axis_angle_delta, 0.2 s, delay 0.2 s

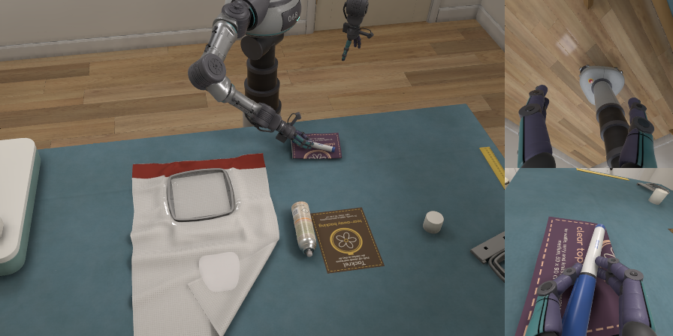R 363 -262 787, 79 36 -50, 53 -81 26, 12, tips 0 -12 96, 8 12 95, -8 11 97. L 276 140 873, 0 0 -100, 0 -100 0, 83, tips 0 50 96, 8 -49 97, -8 -49 97. Camera 962 -1391 1939, -42 57 -71, 81 59 0

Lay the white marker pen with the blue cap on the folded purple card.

right position: 0.0 0.0 -1.2; thumb: 0.0 -0.1 0.0; index: 0.0 0.1 0.0; middle: 0.0 0.1 0.0
left position: 0.0 0.0 0.0
